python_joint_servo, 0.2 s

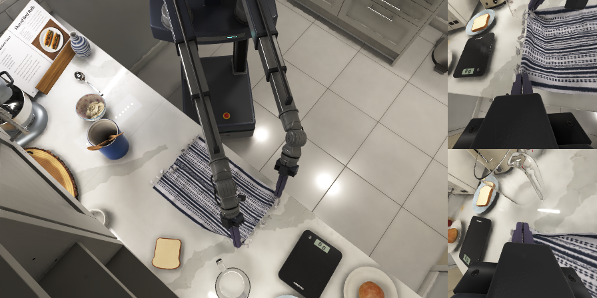R joints -10 232 234 -2 -42 50, 1080 3 71, 74 11 -67, -40 -73 -55, 2. L joints 7 143 151 28 -49 -57, 907 183 72, 69 -28 -66, -54 -81 -23, 2. Torso joints 652. Camera 1161 -50 1343, -34 3 -94, 9 100 0
right.servo_j([-0.171, 0.232, 0.234, -0.031, -0.732, 0.880])
right.gripper.move(0.002)
left.servo_j([0.114, 0.143, 0.151, 0.492, -0.852, -0.997])
left.gripper.move(0.002)
torso.move(0.652)

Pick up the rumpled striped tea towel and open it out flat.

right.gripper.move(0.026)
left.servo_j([0.115, 0.143, 0.152, 0.493, -0.853, -0.998])
left.gripper.move(0.026)
